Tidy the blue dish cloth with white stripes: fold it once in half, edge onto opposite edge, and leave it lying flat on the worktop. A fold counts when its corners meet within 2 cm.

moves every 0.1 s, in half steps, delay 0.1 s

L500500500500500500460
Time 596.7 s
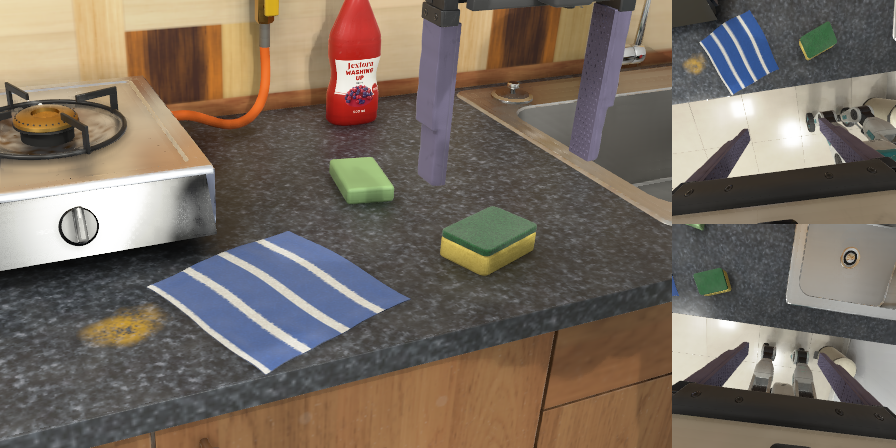C527 R617563466500600500591500542128e685514492 L536567412500600500591500542128e545505337

L487502506502498501460
L467506513506494502460
L439512524511490504500
L416518534514486508460
L405524541516486508460
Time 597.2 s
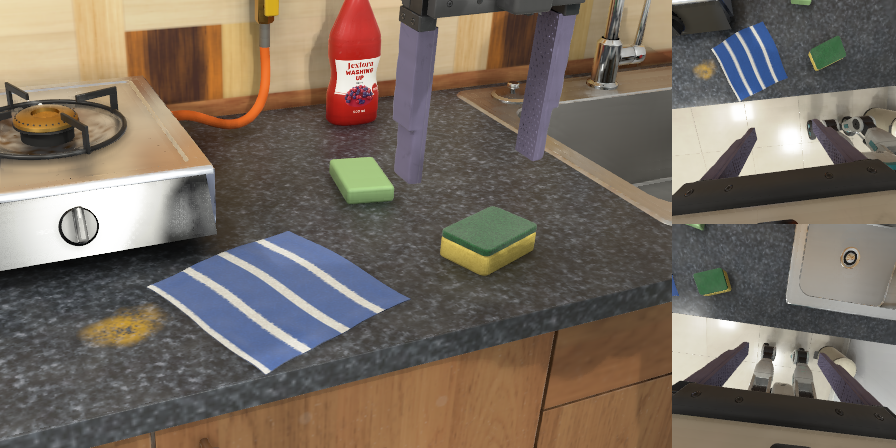C527 R617563466500600500591500542128e685514492 L526569416498600506588499547092e543507338

L403526542515484510460
L403528542515484510466
L403530542517484511500
L404534543517484513500e484516524
L405538541517484513500e487506527
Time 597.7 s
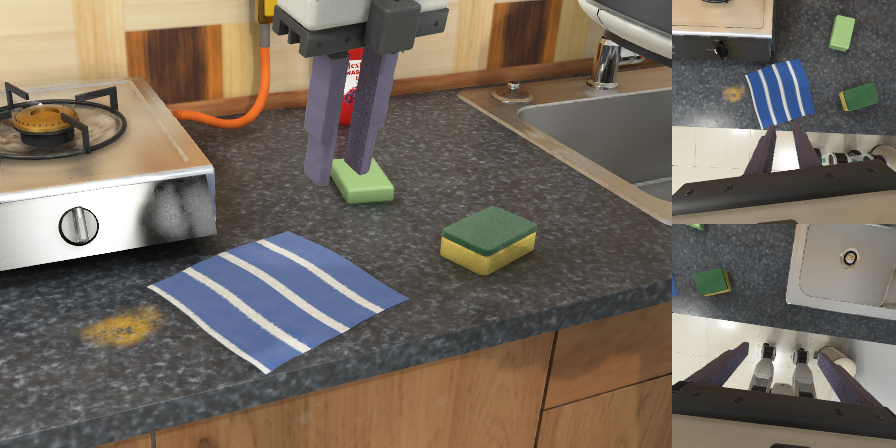C527 R617563466500600500591500542128e685514492 L500577427488597519581498559030e538514344

L418536535515486512500e488508525
L438528528511490511500
L451524522510492508500
L455524521510492508500
L457526522508492507500
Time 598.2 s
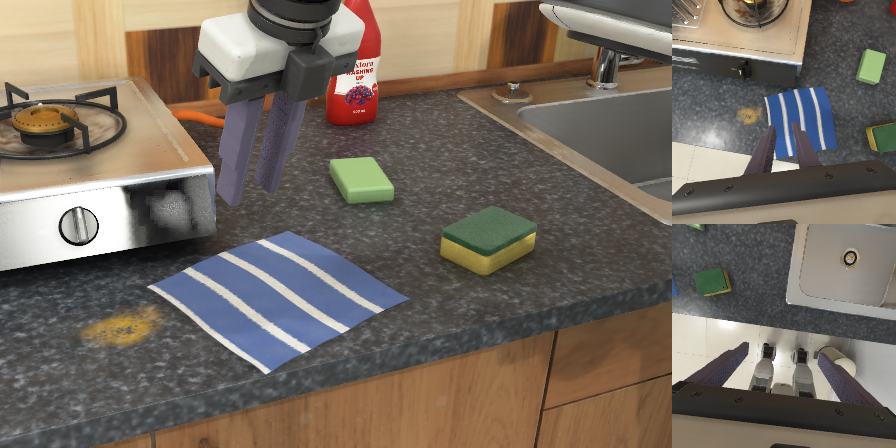C527 R617563466500600500591500542128e685514492 L482586434478594527574498567030e535515351

L458528520508492507500
L459530518508492507500
L459530518508492507500
L461532517508492507500
L462534515508492507500
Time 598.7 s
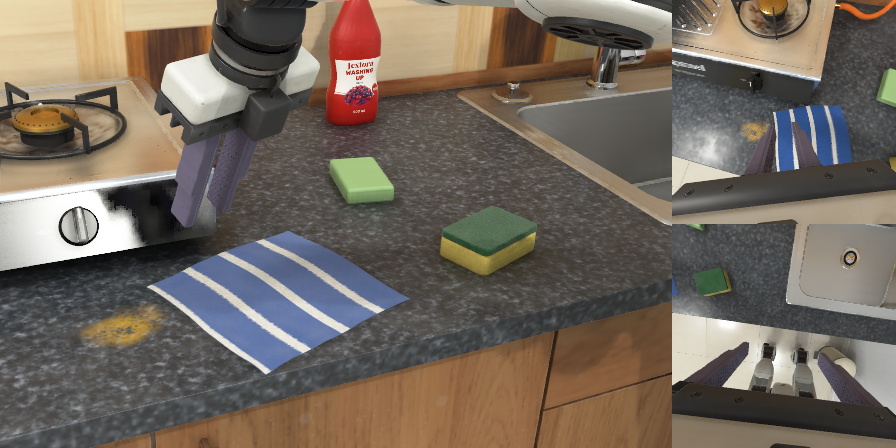C527 R617563466500600500591500542128e685514492 L470594439470590531569497573030e533516358

L464536516508492507500
L464538516506492507500
L466538515506492507500
L469540514508492507500
L477530508506496507500
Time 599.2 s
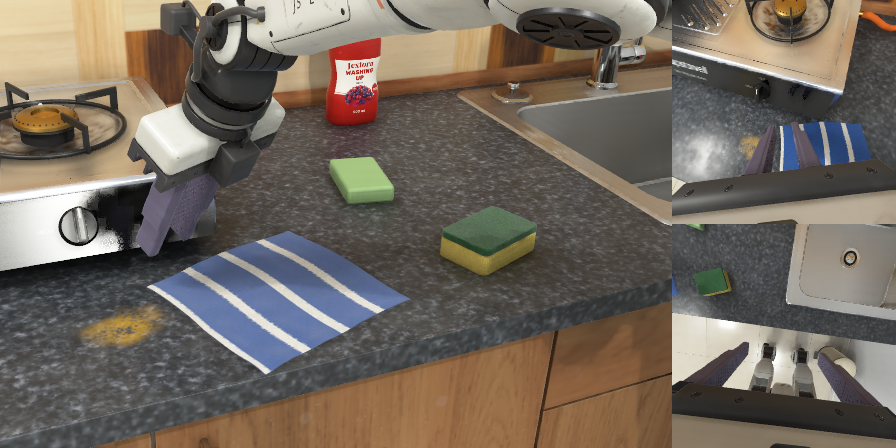C527 R617563466500600500591500542128e685514492 L461604444463586534563497578030e531518366

L490514503
hold
hold
L498502499
L498518495
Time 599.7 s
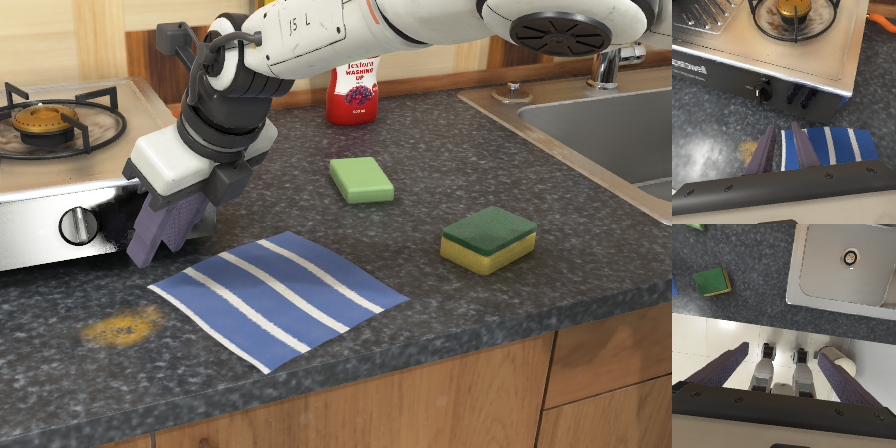C527 R617563466500600500591500542128e685514492 L459607444460585535562497578030e530520369

L497532492
L498534495
L499530497
L500524500
L500518500
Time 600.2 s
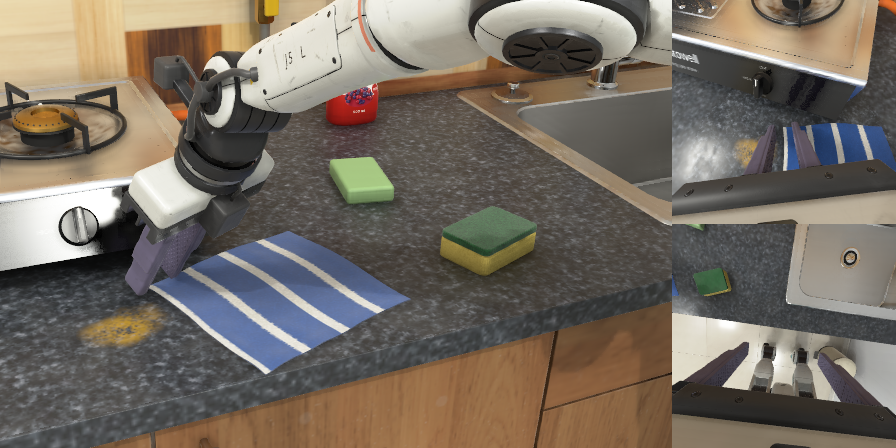C527 R617563466500600500591500542128e685514492 L458615443460585535562497578030e530522370

L500510500
hold
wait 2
L501506498498498499491
L502506501
hold
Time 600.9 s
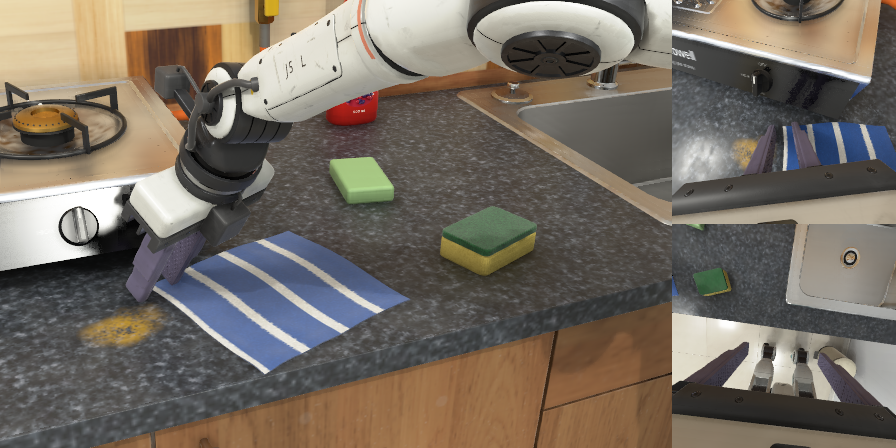C527 R617563466500600500591500542128e685514492 L458616443460585535562497578030e530523371

hold
L501506496500500500491
L503508499
L504508501498500499494
L507508505498500499494
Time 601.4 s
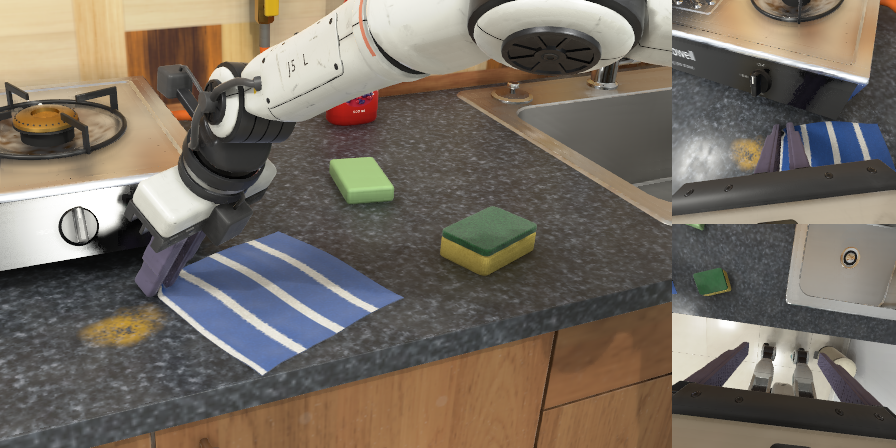C527 R617563466500600500591500542128e685514492 L458616444460584536562496579012e530523371

L509508505
L508508507
L506508507
L506508502
hold
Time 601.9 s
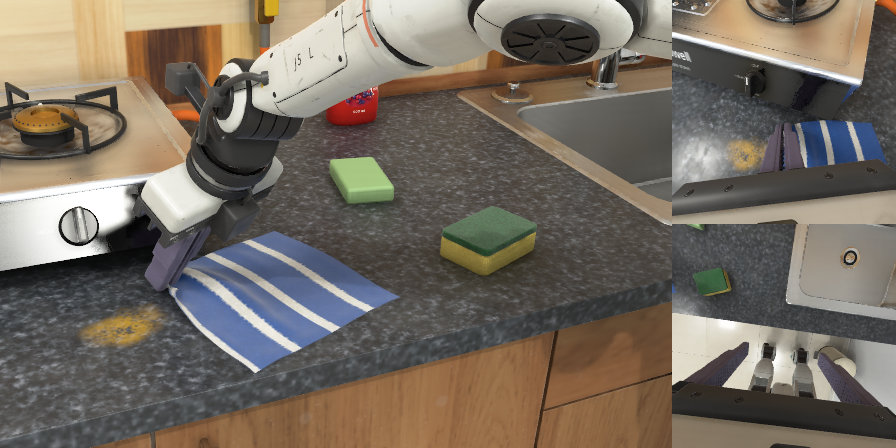C527 R617563466500600500591500542128e685514492 L460616446459584535562497579003e530522373

L503508499
hold
L503504499
L507490498498502499500
L513470499496504500500
L522452504494506504495
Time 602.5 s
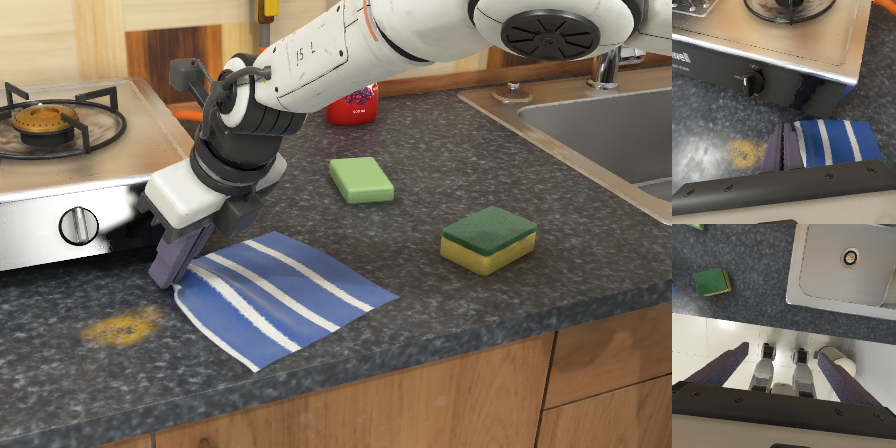C527 R617563466500600500591500542128e685514492 L461614446460585535563497578003e530521372

L531442510493508506500
L537442516491512507500
L538448523488514508500e514454508
L536456529488514508500
L535466533489512506500
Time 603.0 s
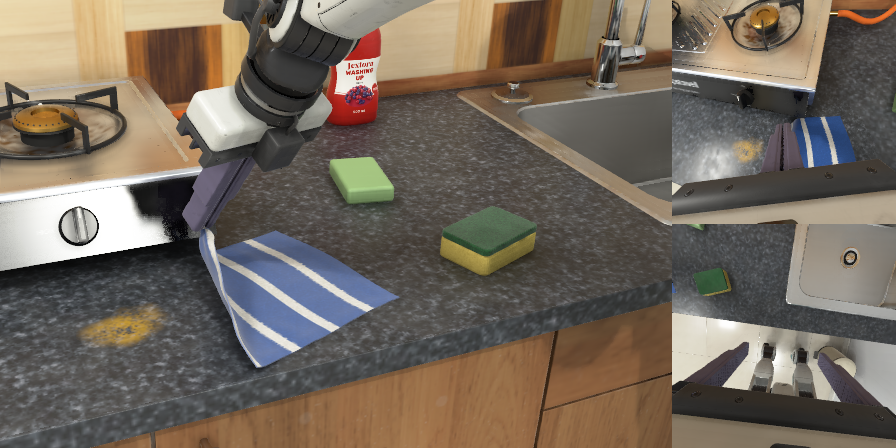C527 R617563466500600500591500542128e685514492 L470600450457584533570508571002e533511370

L537482544489512506500
L539494556491512507500
L537514559494508504500
L530532556497504501500
L522546549
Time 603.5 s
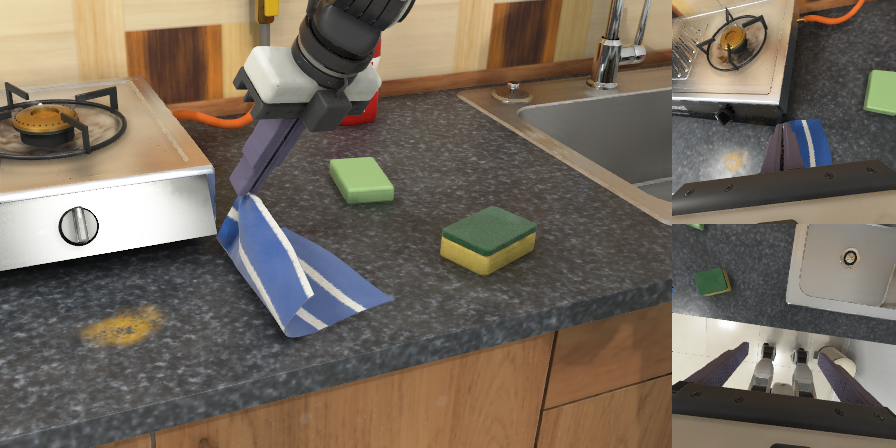C527 R617563466500600500591500542128e685514491 L480598464456585529575517563002e536504382

L518550541502502501500
L510532523
L503510508
hold
hold
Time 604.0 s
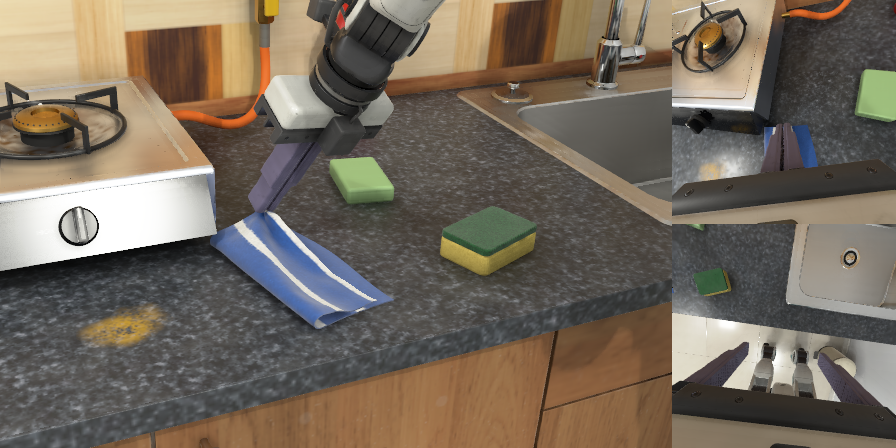C527 R617563466500600500591500542128e685514492 L483606471456584530576517563002e537507393

hold
L506500513501500503500
L512502526503500503500
L513510527
L512516520
L506520511e496516509
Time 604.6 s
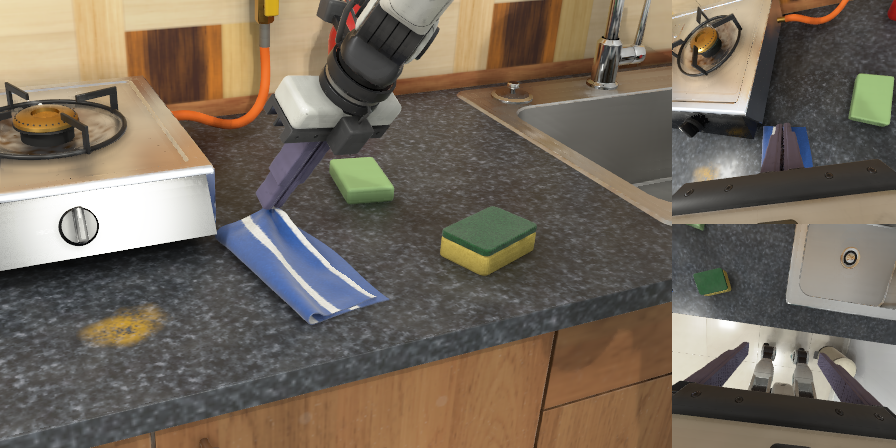C527 R617563466500600500591500542128e685514492 L485607475455583531576518563002e538507397

L502520505e493520502
L500514500
L500506500
hold
hold
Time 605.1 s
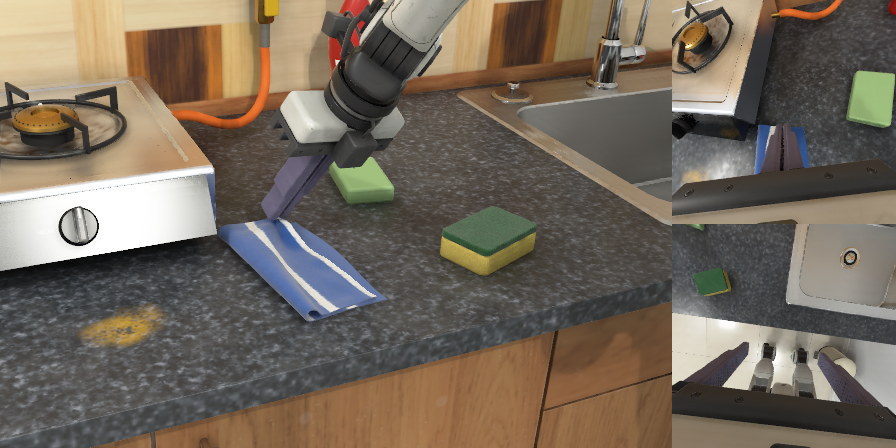C527 R617563466500600500591500542128e685514492 L486611476455583531576517563002e537511398

L506502502502500501500
L511506504504500501518
L509510505
L504516501
L500512500504500495500
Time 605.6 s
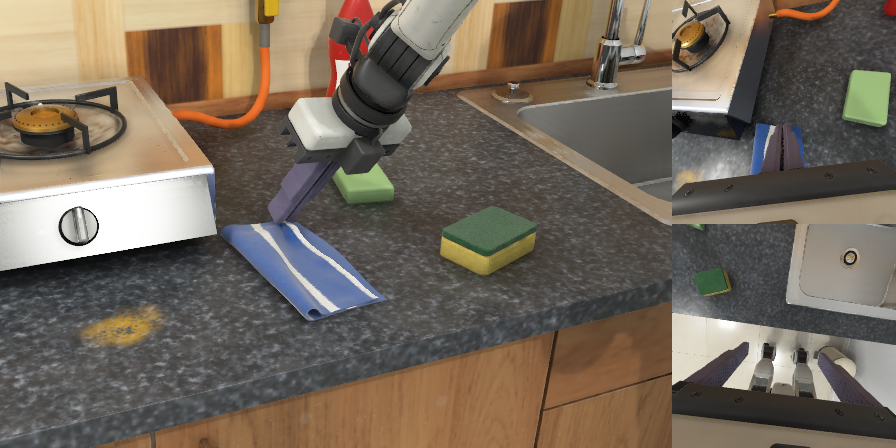C527 R617563466500600500591500542128e685514492 L488613477454583533576517563002e538511399

L500504500508500490500
L503500503510500485500
L506500507511502483500
L510502512511502483500
L517502517509500486500
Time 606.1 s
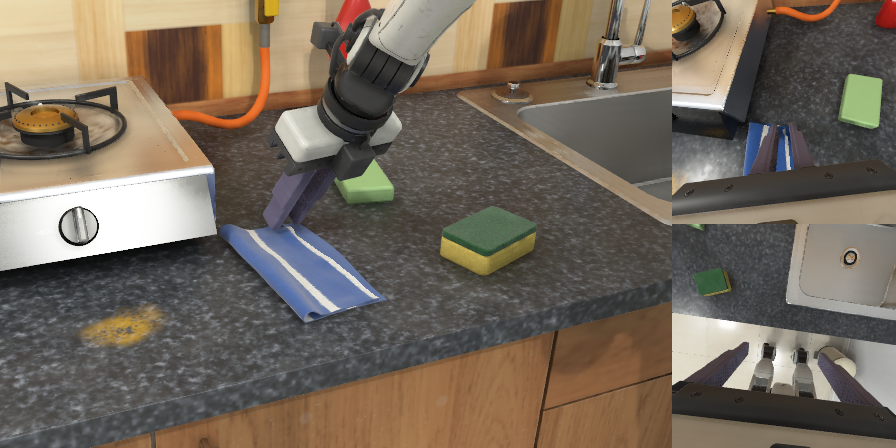C527 R617563466500600500591500542128e685514492 L488614478464584540577503564020e535514394

L521502519505500491500
L521504519
L513508511500500500500
L507510505
L502506501
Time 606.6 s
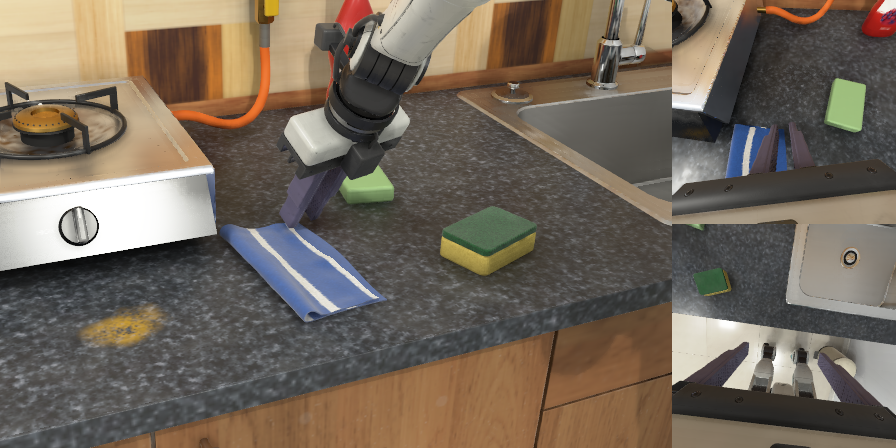C527 R617563466500600500591500542128e685514491 L493616482468585542577497564020e535516395

hold
L500506500
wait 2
L500492496
L499476491500500500510
L496450483
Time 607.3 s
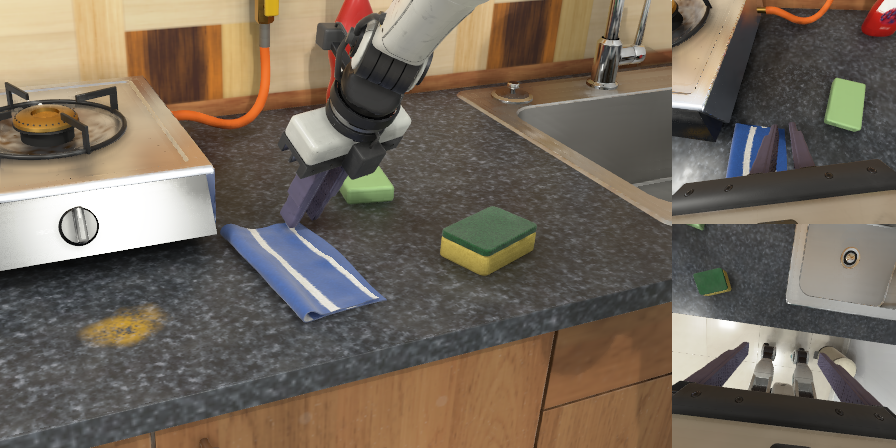C527 R617563466500600500591500542128e685514492 L493614482468585542577497564020e535515395

L496426477500500500520
L494412472
L492410471
L493422474
L496442481
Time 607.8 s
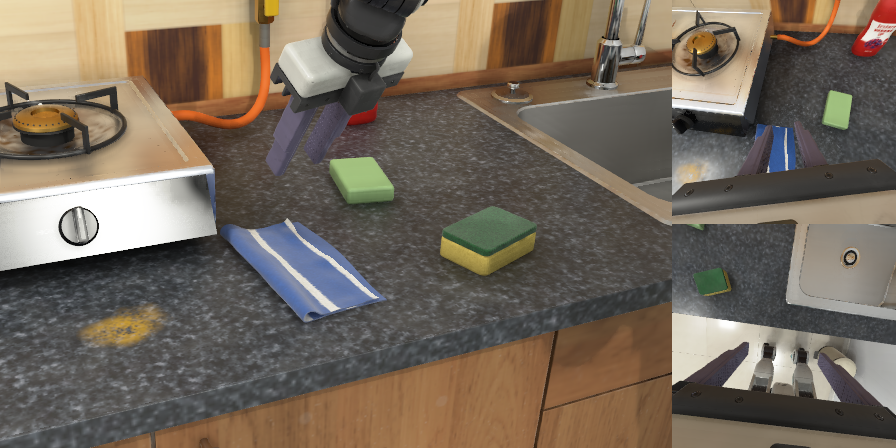C527 R617563466500600500591500542128e685514492 L491593475468584543577497564040e534508381

L497470490
hold
hold
hold
L491518512497500497460
L482540523493500495500
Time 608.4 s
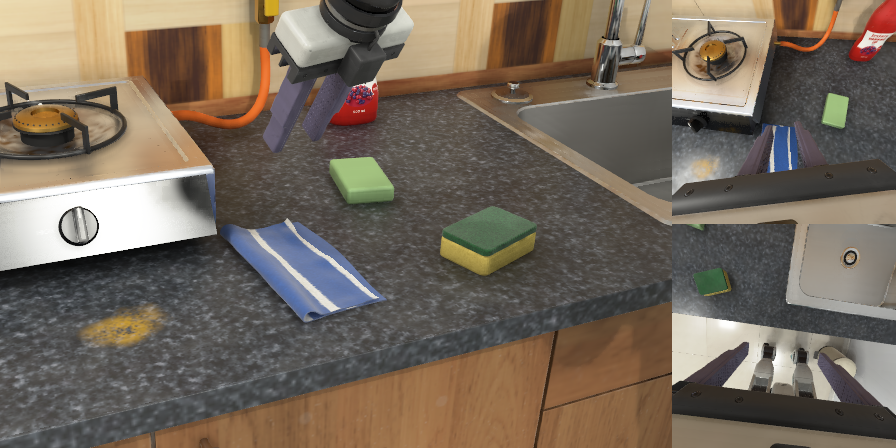C527 R617563466500600500591500542128e685514492 L491588473468585543577497564040e535507377

L480572531487500495500
L481590531485500494500
L488584521490500494500
L493564512493500497500e507530550
L500546506496500499500e510510540
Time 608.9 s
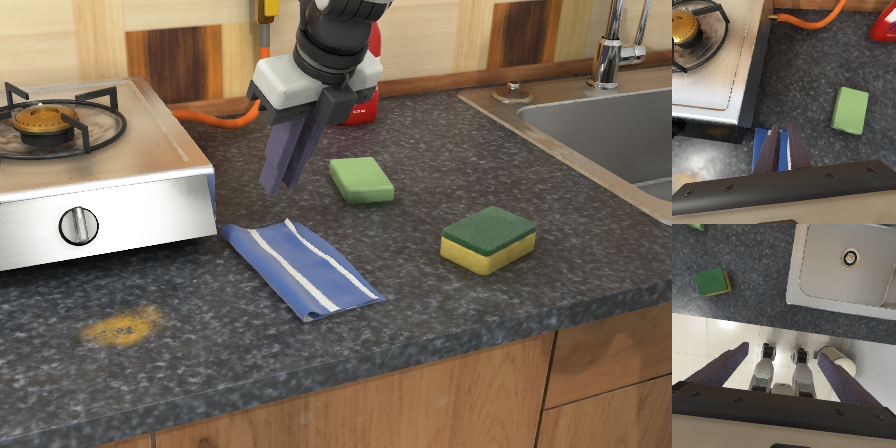C527 R617563466500600500591500542128e685514491 L487606480473591533577499564004e535516395

L506534507e512498535
L509526505e512494524
L509516505e510494519
L506510502e508494514
L502508501e505498510
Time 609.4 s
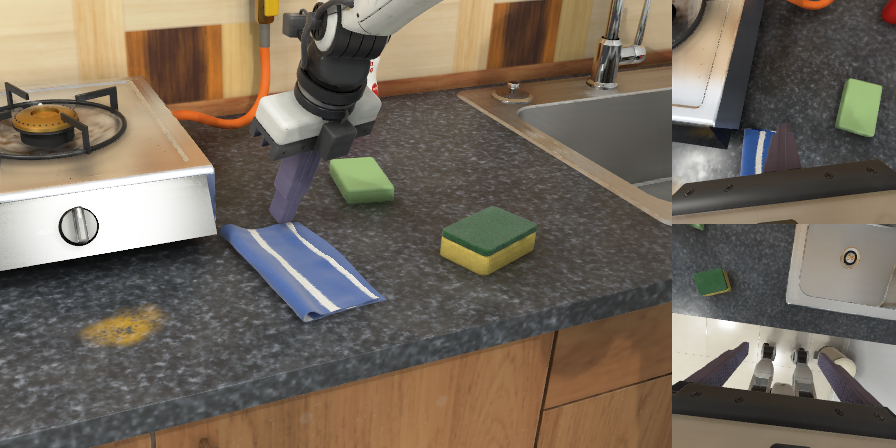C527 R617563466500600500591500542128e685514491 L488615481474591531577500564000e538517403

Le503498508
hold
L501492498
L500474494500500500530
L500446489
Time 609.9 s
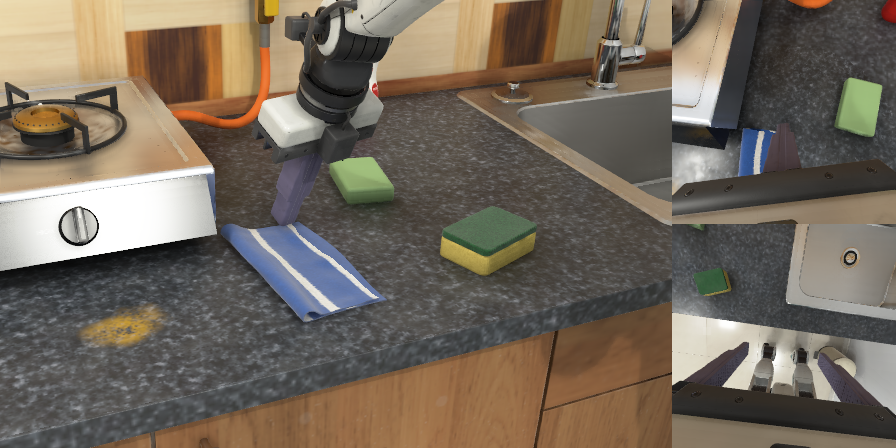C527 R617563466500600500591500542128e685514492 L488616482474591531577500564000e538515405

L503422486500500500540
L502408484498500499540
L503406482498500499528
L502420484
L502440488
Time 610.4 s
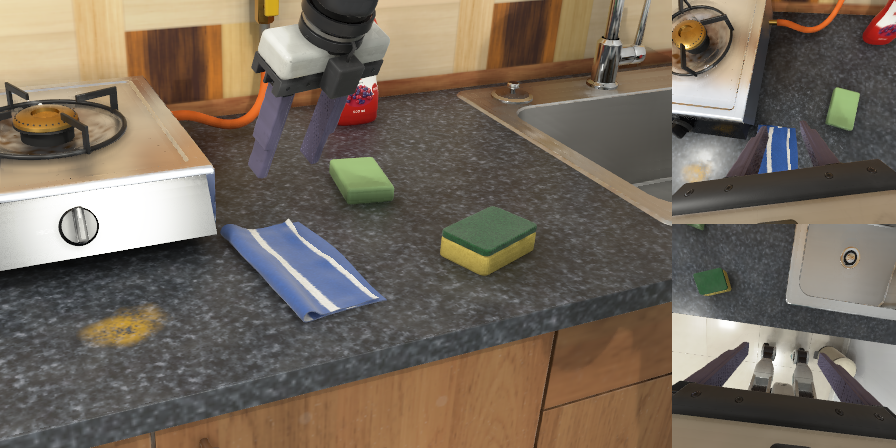C527 R617563466500600500591500542128e685514492 L489595478474591531577500564060e539504396

L500468494
hold
hold
hold
hold
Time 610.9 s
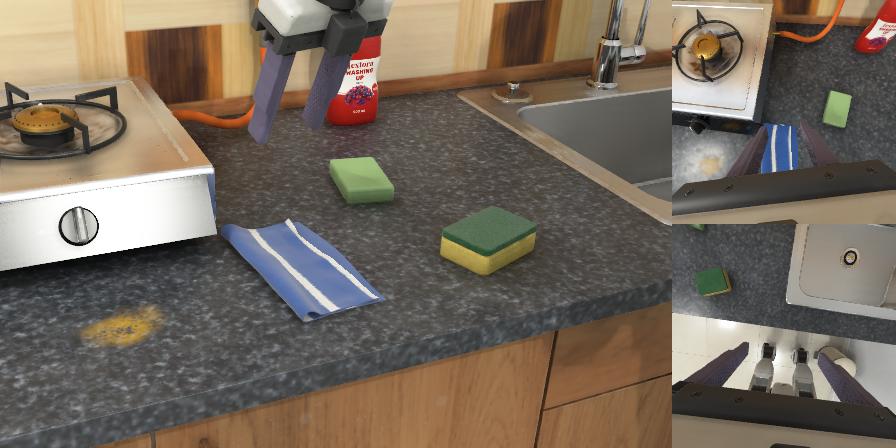C527 R617563466500600500591500542128e685514492 L489587476474591531577500564060e540501392

hold
hold
hold
hold
hold
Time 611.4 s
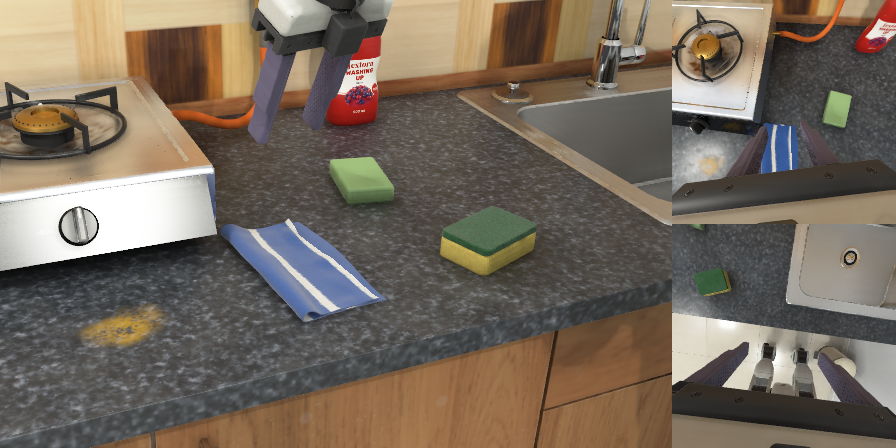C527 R617563466500600500591500542128e685514492 L489587476474591531577500564060e540501392

hold
hold
hold
hold
hold
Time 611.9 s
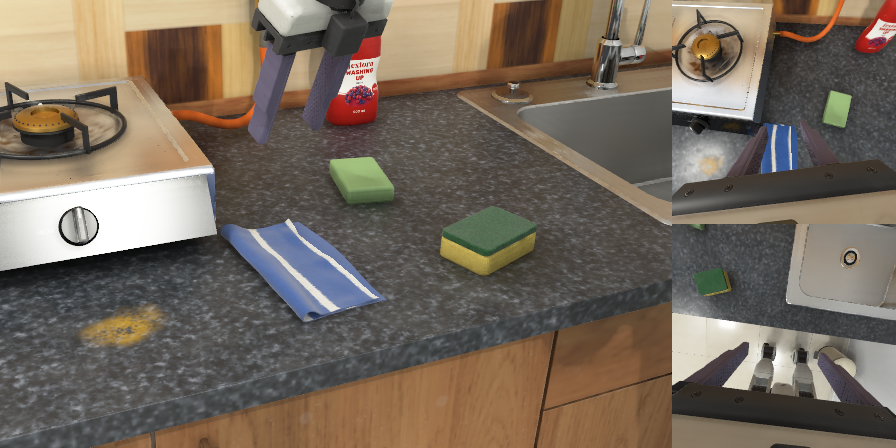C527 R617563466500600500591500542128e685514492 L489587476474591531577500564060e540501392

done
